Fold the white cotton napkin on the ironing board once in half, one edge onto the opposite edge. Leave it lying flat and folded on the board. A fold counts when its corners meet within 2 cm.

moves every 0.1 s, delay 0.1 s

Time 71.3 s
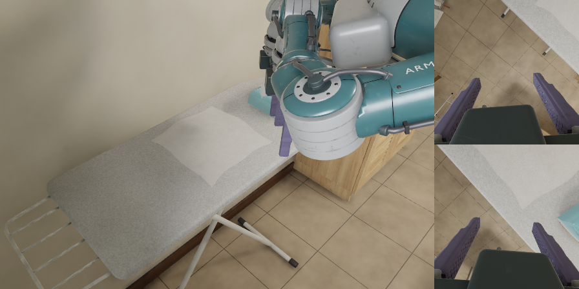C540 R536633446500600500502500600080e585577472 L532612386500600500502500600080e530557331

hold
R493501501500502500500 L491502502500503502500
R483503502500506500500 L477504505501508504500
R477504503500510500500 L467506508501513506500
R477505503500513500500 L464507509502517508500
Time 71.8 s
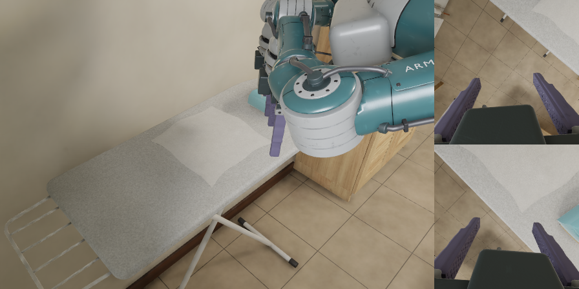C540 R532633447500600500507500600080e583578471 L526613387497600501508500600080e530557331

R480504503500516500500 L467507509502519509500
R483504502500517500500 L471507507502519510500
R485503502500517501500 L474506507502519510500
R487502502500517501500 L478506506502519509500
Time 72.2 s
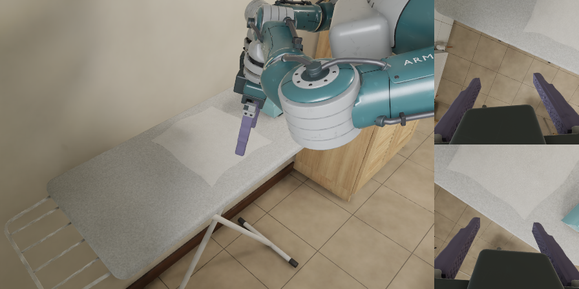C540 R524635448501600500528500596080e577581466 L514616391486599505533500594080e530555333

R489502502500517501500 L480506506503518509500
R490502501500517500500 L483506505503518509500
R491503501501517500500 L485506505502519509500
R491502501501517500500 L487505505502519509497
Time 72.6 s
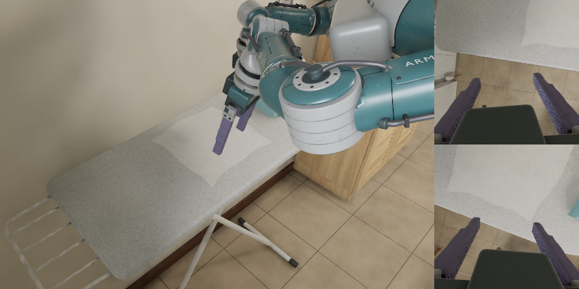C540 R520636448500600500547500588080e574582463 L507618392477597512553502585080e530555331

R492502502500517500500 L488505505502519510500
R492502501500517500500 L489505504502518509494
R492502501500517500500 L490506504502518509500e500499490
R493502500500517501500 L491505504502518509497
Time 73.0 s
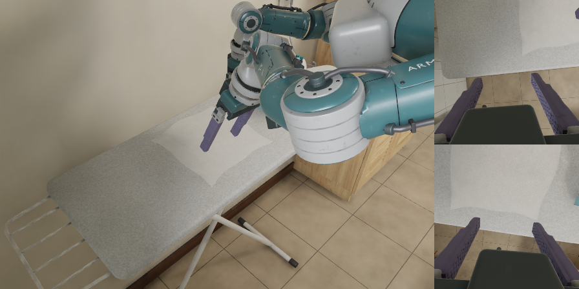C540 R517637449500600500568500573080e571584460 L502620394469592522574509566074e530556328

R493502501500517501500 L493505504502519509500
R493502501500517500500 L494505503502519509496
R493502501500517500500 L495506503502519509500
R494502501500517500500 L496506503503519509497
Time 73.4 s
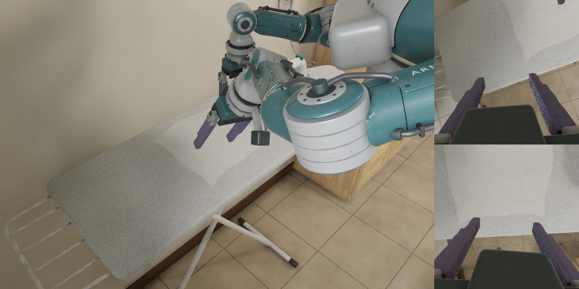C540 R514638449500600500584500555080e569585457 L499622396465588533587518546067e530556324

R495502501500517500500 L497506503503518509500
R494501501500517500500 L498505503502518509497
R494502501501517500500 L499505503502519509500
R495502501501517500500 L500505503502519509500
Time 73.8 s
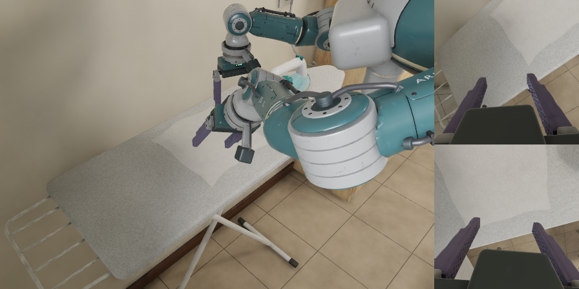C540 R512638450500600500594500534080e567585454 L498625397464582545593528523061e531557320

R495502501500517500500 L500506502502518509500
R495502501500517501500 L502506503502518509500
R495502500500517501500 L503506502502519509500
R495502500500517500500 L504506502502519509497
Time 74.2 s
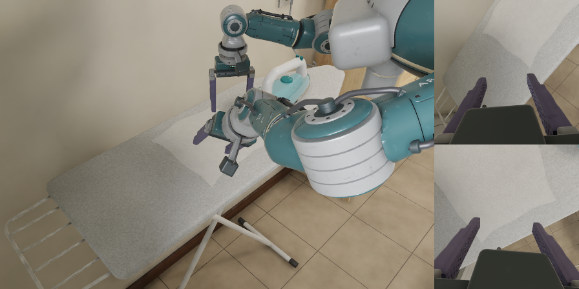C540 R510639450500600500599500511080e565586451 L498627398468576556592539500061e532557317

R495502500500517500500 L505506502502518509500
R495502501500517500500 L507507502502518509500
R496502501500517500500 L509507502502519509500
R495502501500517500500 L510507502502519509500
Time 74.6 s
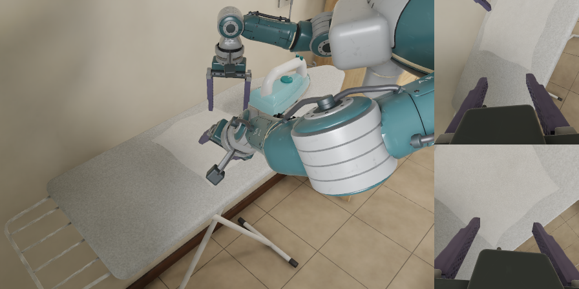C540 R508640450500600500599500487080e563586449 L500630399474571565583551478058e532556317

R496502501500517500500 L512508502502518508500
R496503500500516500500 L515509502502519508500
R496503501501516500500 L518509502502519509500
R496503500501515500500 L521509501502518509500
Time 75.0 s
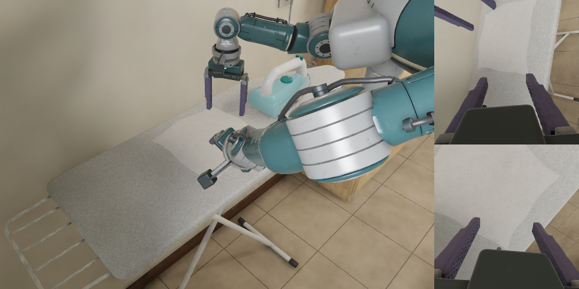C540 R506641450500600500594500465080e561586446 L505633400484567573568561460058e531555319

R496504501500513500500 L523510501501515507500
R497506500500511500500 L522509501501513506500
R497505500500507501500 L517506501501509504500
L509503500
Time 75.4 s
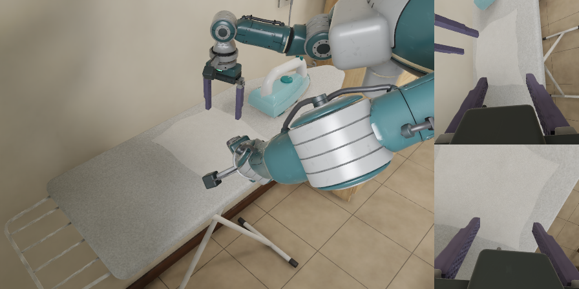C540 R505643450500600500586500449080e560586444 L514636401492564576553568449058e532557319

R499500501500501500500
hold
hold
R501501500 L500501500
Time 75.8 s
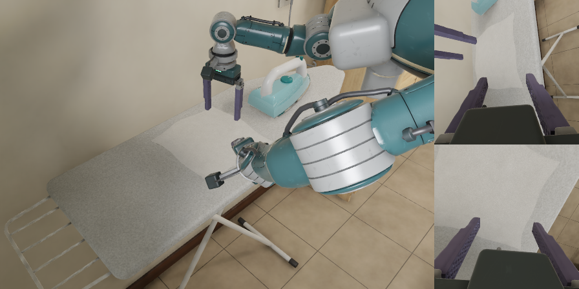C540 R504643451500600500585500448080e559586444 L515637400493564577551568448058e532558318

R501505500e502505502 L500505500e500505500
R500512500e501512502 L500512500e500513500
R500520500e500520501 L500520500e500521500
R500527500e500524500 L500527500e501526501
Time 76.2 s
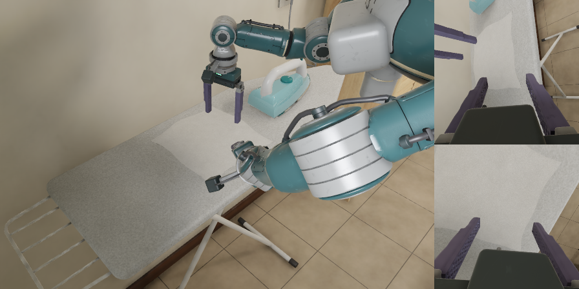C540 R504646451500600500585500448080e560588444 L515640401493564577551568448058e532560319

R500530500e501525499 L500530500e502528502
R500528500e501524499 L500528500e501527502
R499524499e500524500 L500524500e500524501
R500523500e501524500 L500523500e500523500
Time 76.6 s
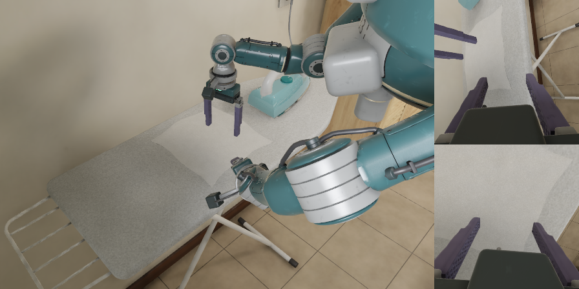C540 R504658451500600500585500448080e559597444 L515651400493564577551568448058e533571319

R500522500e501523500 L500523500e500523499
R500520500e501523500 L500520500e500522499
R500515500e500521501 L500515500e498517497
Le498509498
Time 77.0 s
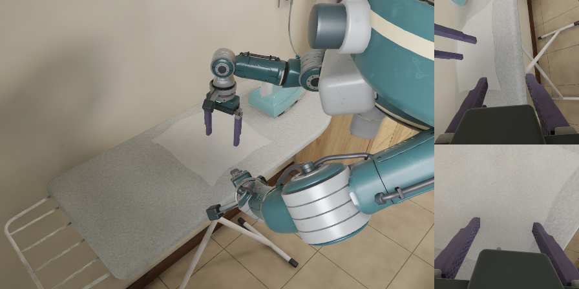C540 R504666450500600500585500448080e560606444 L515660400493564577551568448058e533580319

hold
hold
hold
hold
R500502500
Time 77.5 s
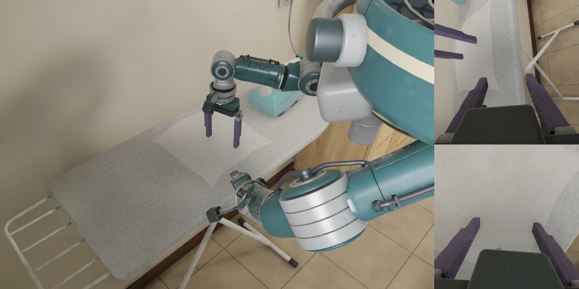C540 R505667451500600500585500448080e560610444 L515661401493564577551568448058e532582318

R500506499
R500512499
R500516499
R500516500
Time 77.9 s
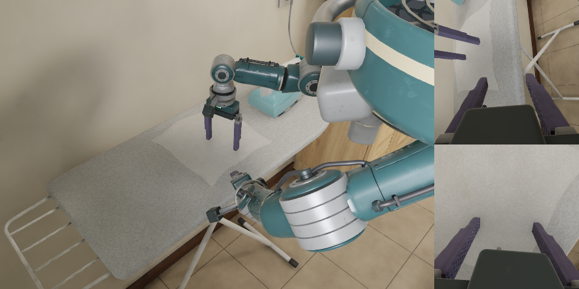C540 R504670450500600500585500448080e559610444 L515661401493564577551568448058e532582318

R500513500501500501500
R500510500
R502506497
R504503495
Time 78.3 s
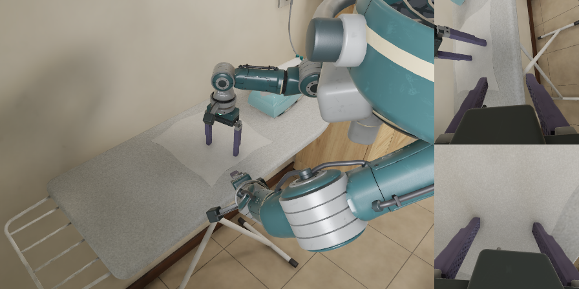C540 R505675450500600501585500448080e560610443 L515661401493564577551568448058e532582318

R508503492500501500500
R512503489
R515503487500502500500
R516503485500502500500
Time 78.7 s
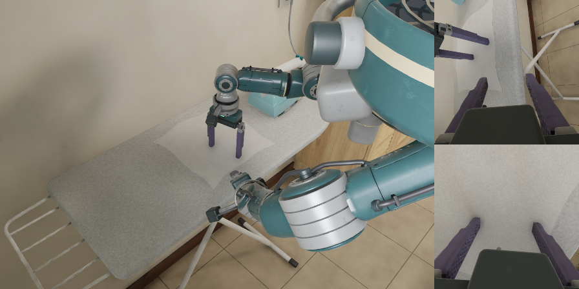C540 R507675448500600501585500447080e562612442 L515661401493564577551568448058e532582318

R517503485500502500500
R518503484500502500500
R518503484
R517504483
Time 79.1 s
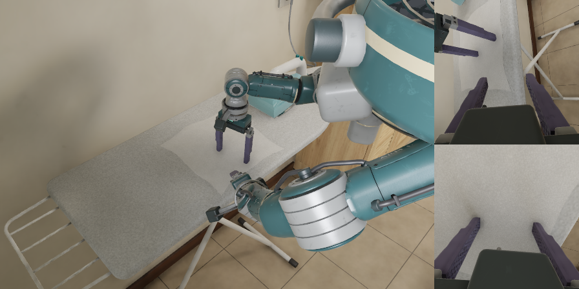C540 R513675442499600501583501445080e568615440 L515661401493564577551568448058e532582318

R515504484
R514503487
R512503489
R510504491
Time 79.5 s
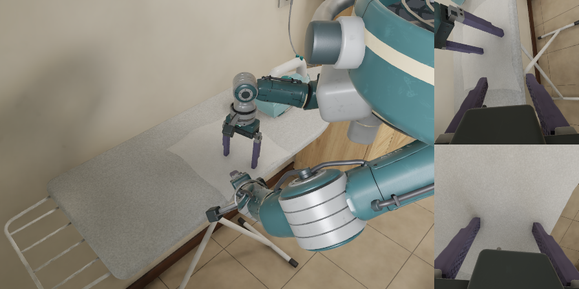C540 R518675438499600501583501445080e573617437 L515661401493564577551568448058e532582318

hold
hold
hold
R507491498501501501500 L500502499
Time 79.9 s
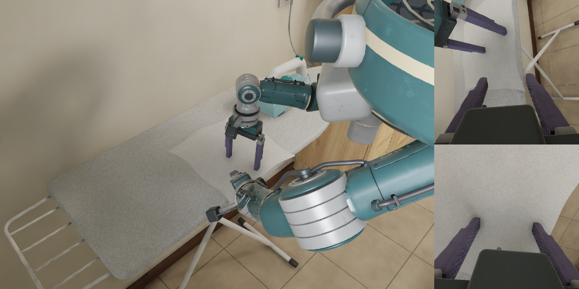C540 R519675436500600500583501444079e575617436 L515661401493564577551568448058e532582318

R511479499503502503500 L499504500
R519471502507503507500e528503502 L498506501
R528473503510504510494 L498506502
R536479503512505511500 L499506501
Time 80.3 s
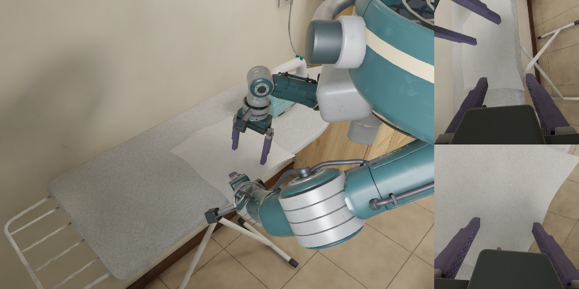C540 R524667436493600506581509442080e580618436 L514662401493564577551568448058e532583320

R538486504513506512486 L498505501
R537491505513506512500 L497505501
R538495505513506512489e559484500 L498506501
R535499505513506512500e555479502 L498506501
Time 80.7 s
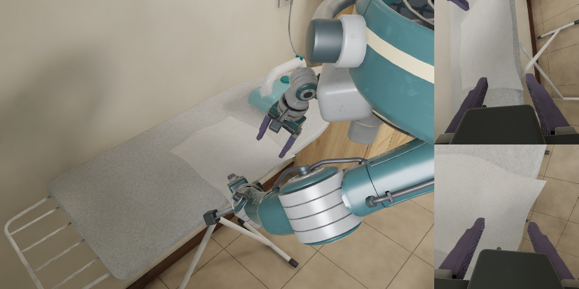C540 R539661438478595524573532440062e602617435 L514665401493564577551568448058e532584322

R533502507513506513500e550476500 L498505502
R529507508513506513500e545475492 L498505501
R525510509512505512500e536476484 L498506500
R515515509511504510500e522483480 L498505501
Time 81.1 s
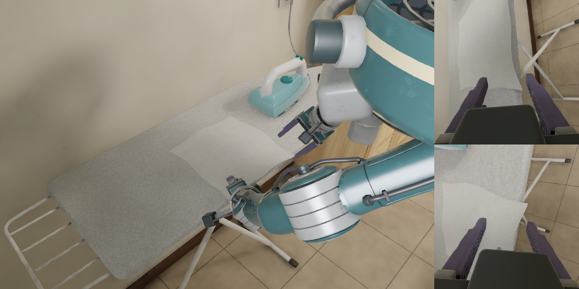C540 R551663441465584542561555442061e622608435 L513667402493564577551568448058e533586324

R507518510509503508500e509492481 L498505501
R501514507506502505500e502498487 L498503501
R501506503502501502500
R500501500
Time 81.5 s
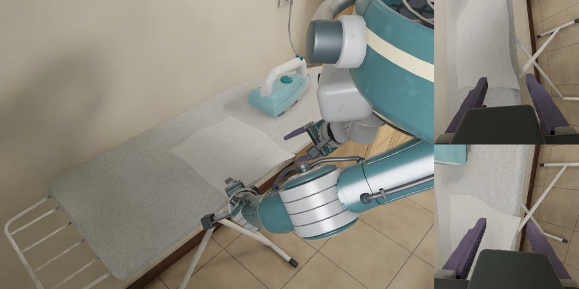C540 R554668444460575552553566446061e628603428 L512668402493564577551568448058e533587325

hold
L500500500
R500504500 L500504501
R499511501e498502491 L500512502
R498517503e496503486 L499518504
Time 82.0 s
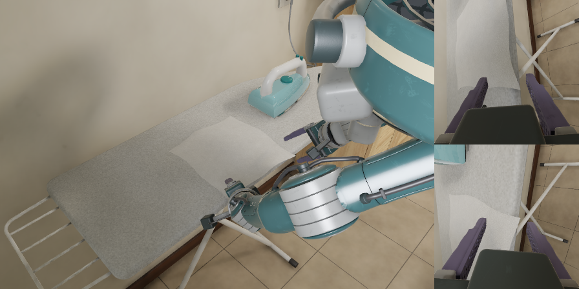C540 R554669444459575552553566446061e628603428 L512669402493564577551568448058e533587326

R496518505e493504485 L496519505
R493515508e492505488 L493515507
R490509510e491505490 L491509510e511513521
R491502509e494504493 L491503510e507508515
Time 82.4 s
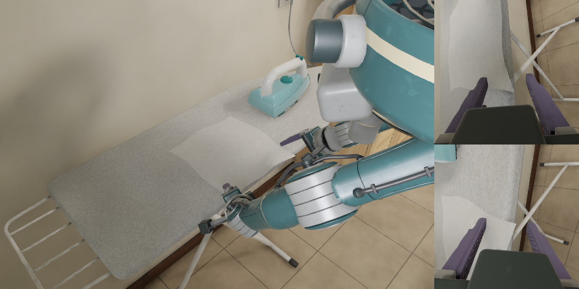C540 R552676446459575552553566446061e626605423 L510676405493564577551568448058e537593333

R494494506e498501498 L493495507499500501500e500499505
R496489503 L496489503
R498485502 L498484502500500500500
R499486500 L500485501
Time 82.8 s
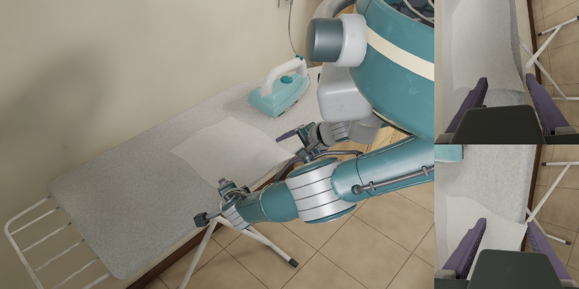C540 R549673449459575552553566446061e624606421 L508673407493564576550568447058e537593336

R500488500 L501488501
R500492500 L500493500
L500496500
hold
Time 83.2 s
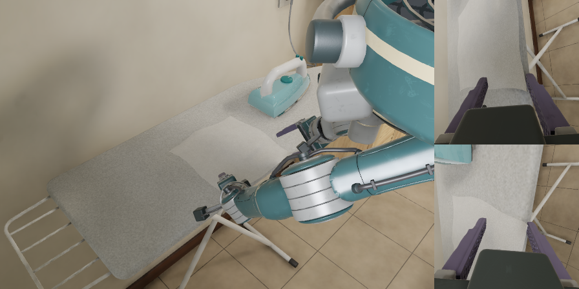C540 R549669449459575552553566446061e626605421 L508669408493564577551568447058e534589333

hold
R500500500500500500460 L500500500500500500460
R500500500500500500460 L500500500500500500460
R500500500500500500460 L500500500500500500460
hold
R500500500500500500460
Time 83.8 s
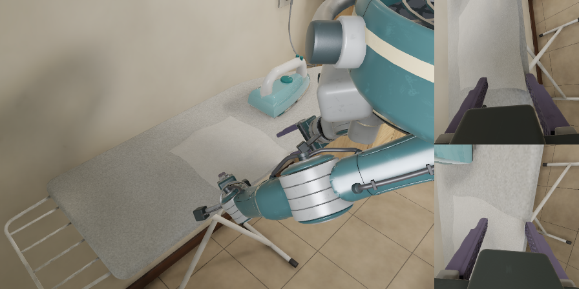C540 R549669449459575552553566446053e626605421 L508669407493564577551568447054e534589332

R500500500500500500460 L500500500500500500460
R500500500500500500461 L500500500500500500460
hold
hold
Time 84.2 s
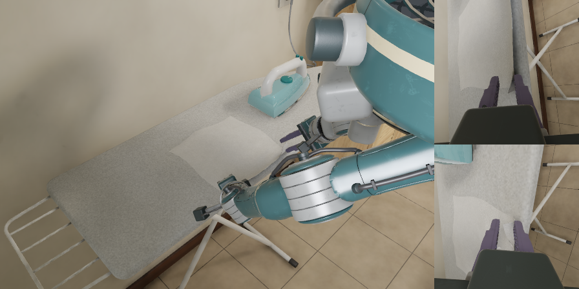C540 R549669449459575552553566446017e626605421 L508669407493564577551568447018e534589332

hold
hold
hold
hold
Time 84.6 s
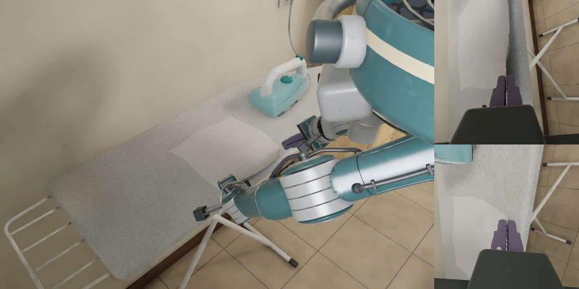C540 R549669449459575552553566446002e626605421 L508669407493564577551568447002e534589332

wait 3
R498493502500499500500 L499493501500499500500
R495485505500498499500 L498485501499497499500
R490478511500496497500 L498478500498494497500
R485475516500493495500 L499475499497490496500
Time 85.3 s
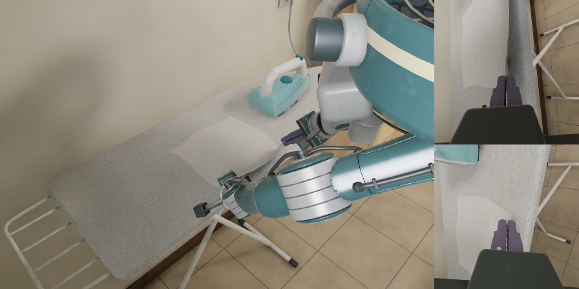C540 R549666449459575551554565447002e626604422 L508666408492564576552568448002e533586331

R481473520501490493500e486513529 L500473499496487494500
R478472522501488492500e480515535 L501472499495485493500
R475472523501487491500 L502472500495483492500
R474472523502486490500 L503472500496483492500
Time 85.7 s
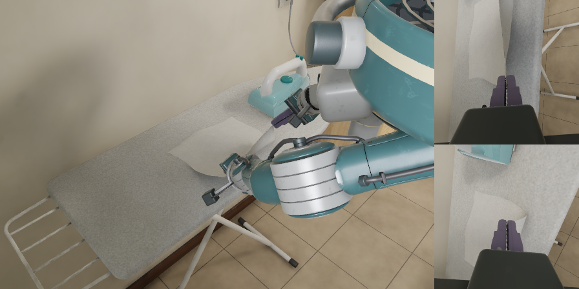C540 R540655458460579546567560456002e621609432 L508655407484570570567560456002e529577326

R473473522503486490500 L503473501497482491500
R472473521504486491500 L503474501497482491500
R471473521505487491500 L504474502497482491500
R471473521505487492500e454500532 L505473504497482491500
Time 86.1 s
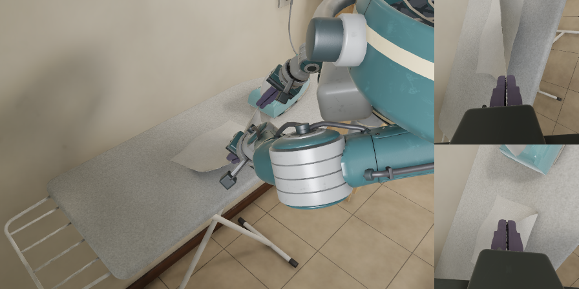C540 R529644465461583540581552473002e607614444 L510644408477575562582549471002e528571324

R470473519506487492500e454495531 L505472506498482491500
R470472518507486492500 L506472507499482491500
R469470517507486492500 L506471508499482491500
R468469516508486493500 L506470509500482490500
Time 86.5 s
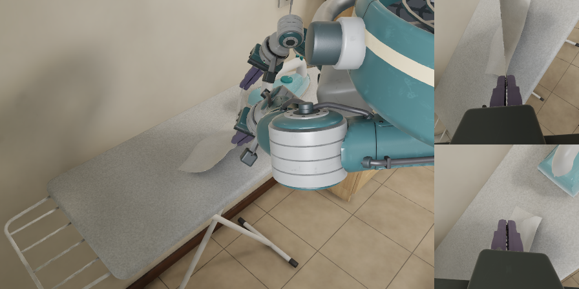C540 R517633472462584539590544493002e588613456 L512633411472579555592538492002e527565326

R469467515508487494500 L506468510500483490500
R470466513508487495500e462475521 L505466511501484491500e500479516
R474466511507489496500e470468527 L505467511501486493500
R478469509507491496500e477464528 L504469510501487494500
